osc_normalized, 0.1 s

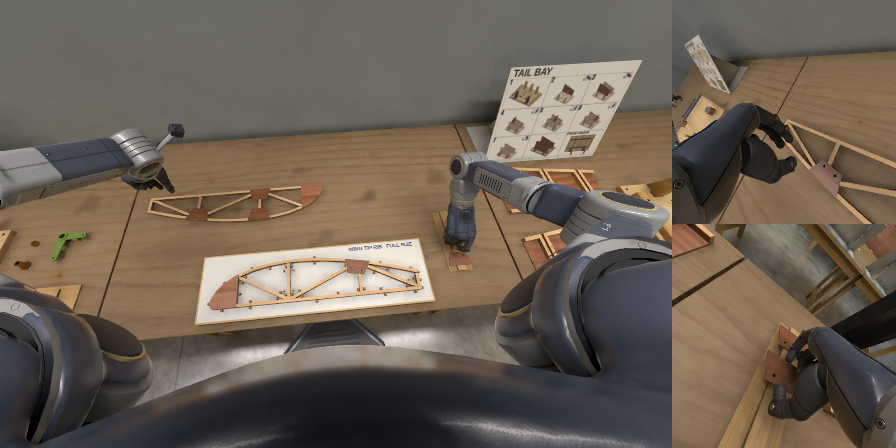R 366 -397 17, 0 0 -100, -100 0 0, 22, tips 17 21 107, 17 71 108, 6 45 64, -10 42 57, -21 41 52. L 547 425 151, 0 0 -100, -58 -82 0, 18, tips 15 -30 124, 24 -64 125, 6 -64 125, -9 -40 66, -21 -39 59. Base. Head -6 63. Camera 97 -6 718, 45 -4 -89, -10 -100 0

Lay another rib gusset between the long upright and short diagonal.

[0.001, -0.002, 0.023, 0.000, 0.000, 0.000, 0.86, 0.000, 0.000, 0.000, 0.000, 0.000, 0.000, 0.000, 0.000, 0.000, 0.000, 0.000, 0.000, 0.000, 0.000, 0.000, 0.000, 0.000, 0.000, 0.000, 0.000, 0.000, 0.61, 0.000, 0.000, 0.000, 0.000, 0.000, 0.000, 0.000, 0.000, 0.000, 0.000, 0.000, 0.000, 0.000, 0.000, 0.000, 0.000, 0.000, 0.000, 0.000, 0.000]
